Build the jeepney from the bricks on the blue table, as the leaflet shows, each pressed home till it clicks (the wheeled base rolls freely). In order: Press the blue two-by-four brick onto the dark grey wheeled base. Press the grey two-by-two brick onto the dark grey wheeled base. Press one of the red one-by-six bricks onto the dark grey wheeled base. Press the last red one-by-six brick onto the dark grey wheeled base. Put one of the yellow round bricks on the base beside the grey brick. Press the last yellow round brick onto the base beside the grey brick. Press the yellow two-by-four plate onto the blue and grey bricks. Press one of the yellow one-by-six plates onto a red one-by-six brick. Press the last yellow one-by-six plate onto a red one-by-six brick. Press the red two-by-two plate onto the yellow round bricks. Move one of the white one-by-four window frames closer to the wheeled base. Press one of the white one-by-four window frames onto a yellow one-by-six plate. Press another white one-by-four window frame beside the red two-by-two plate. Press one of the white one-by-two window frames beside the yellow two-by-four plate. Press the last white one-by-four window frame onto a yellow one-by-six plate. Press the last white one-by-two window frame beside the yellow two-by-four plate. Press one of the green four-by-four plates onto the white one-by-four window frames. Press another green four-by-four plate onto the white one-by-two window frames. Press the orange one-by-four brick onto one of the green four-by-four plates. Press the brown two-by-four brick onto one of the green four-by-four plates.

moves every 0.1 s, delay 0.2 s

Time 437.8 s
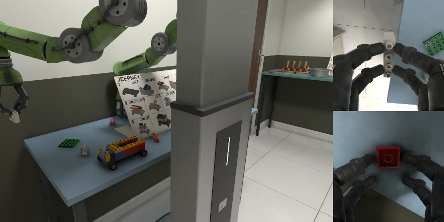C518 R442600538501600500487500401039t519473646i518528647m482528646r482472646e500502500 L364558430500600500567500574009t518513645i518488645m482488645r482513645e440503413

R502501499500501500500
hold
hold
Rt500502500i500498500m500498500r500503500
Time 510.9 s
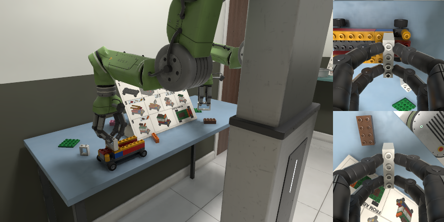C518 R548571502501600501494501400010t519488646i518513646m482513646r482488646e576509430 L453578417500600500425500434009t518512645i518487645m482487646r482513646e510513365

L500505499
L501506499
L501507499i500527486m500528485
L501507499
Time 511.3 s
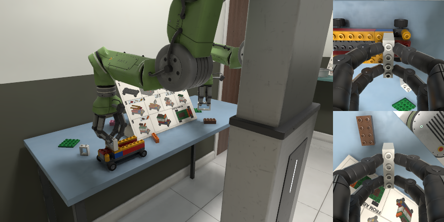C518 R548571502501600501494501400010t519488646i518513646m482513646r482488646e576509430 L453579417500600500425500434009t518512645i518487645m482487646r482513646e510513365

L500507498
L501508498
L501509498
Li500528485m500529484r500471485
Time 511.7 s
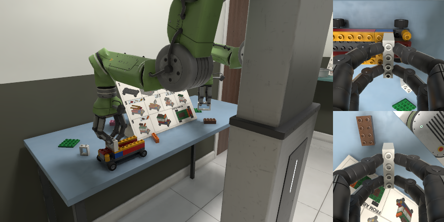C518 R548571502501600501494501400010t519488646i518513646m482513646r482488646e576509430 L453580417500600500425500434009t518512645i518487645m482487646r482513645e510513365

L501510498i500529485m500530484r500471484
Lt500481490i500529484m500530483r500470483
Lt500480490
hold
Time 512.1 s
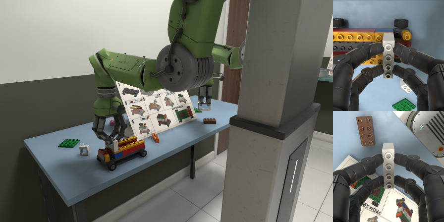C518 R548571502501600501494501400010t519488646i518513646m482513646r482488646e576509430 L453580417499600500425500434009t518512645i518487645m482488645r482513645e510513365

hold
Li500530484m500531483r500469483
L501508498
L501506499
L501505499
L500503499
L500502499
L500501499
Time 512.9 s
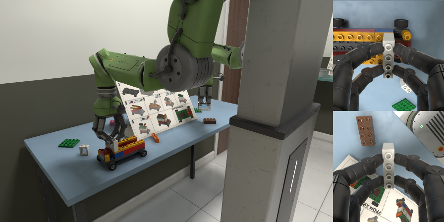C518 R548571502501600501494501400010t519488646i518513646m482513646r482488646e576509430 L453580417500600500425500434009t518512645i518487645m482488646r482513645e510513365

L500500499t500484493i500523489m500524488r500476488
Lt500495498i500509497m500509497r500491497
Lt500501500i500499500m500499500r500501500
Lt500501500
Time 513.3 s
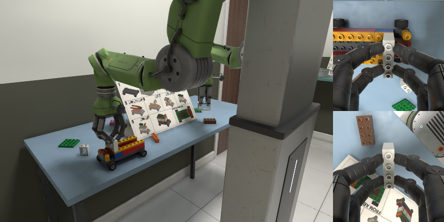C518 R548571502501600501494501400010t519488646i518513646m482513646r482488646e576509430 L453579417500600500425500434009t518513645i518487645m482487646r482513646e510513365

Lt500501500i500499500m500499500r500501500
L500501500t500502500i500498500m500498500r500501500
Lt500506500i500494500m500493500r500506500
Lt500511500i500490500m500489500r500511500
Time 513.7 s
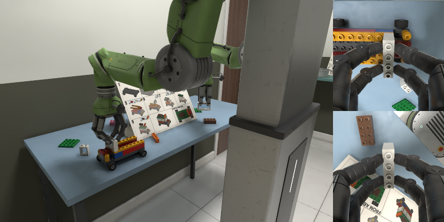C518 R548571502501600500494501400010t519488646i518513646m482513646r482488646e576509430 L453579417500600500425500434014t518515646i518485646m482485646r482515646e510513365

Lt500508500i500492500m500491500r500509500
Lt500505501i500495501
hold
hold
